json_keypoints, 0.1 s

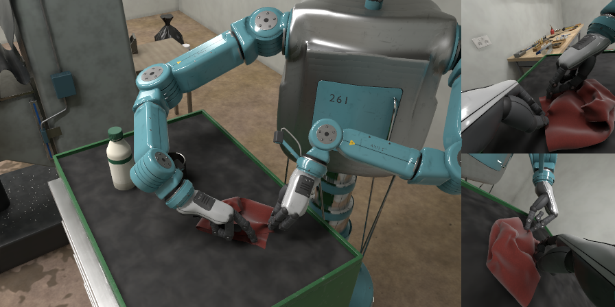R 480 -248 -4, 3 21 -98, 10 97 21, 0, tips 33 78 94, 29 111 121, 5 41 64. L 426 -151 15, 4 -41 -91, -99 -10 0, 0, tips 17 -37 125, 17 -51 125, 7 -45 63. Camera 1059 -100 687, -78 -18 -61, -23 97 0
{"right": {"points": [477.3, -273.5, 113.8, 479.3, -258.1, -5.6, 481.4, -238.6, -1.4], "thumb": [32.8, 78.4, 94.0], "index": [29.2, 110.6, 121.0], "middle": [5.1, 40.6, 63.7]}, "left": {"points": [421.5, -102.0, 125.0, 416.4, -151.9, 15.5, 436.3, -149.8, 15.4], "thumb": [16.8, -36.7, 124.8], "index": [16.7, -50.6, 125.4], "middle": [6.6, -44.9, 62.6]}}

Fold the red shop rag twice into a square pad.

{"right": {"points": [477.3, -273.2, 111.9, 479.3, -258.1, -7.6, 481.4, -238.7, -3.4], "thumb": [32.7, 78.3, 94.0], "index": [29.4, 109.4, 121.4], "middle": [5.1, 40.7, 63.7]}, "left": {"points": [419.6, -104.7, 135.5, 414.0, -154.3, 25.9, 434.3, -152.3, 25.9], "thumb": [16.2, -48.3, 121.0], "index": [18.8, -37.7, 120.7], "middle": [6.6, -44.9, 62.9]}}
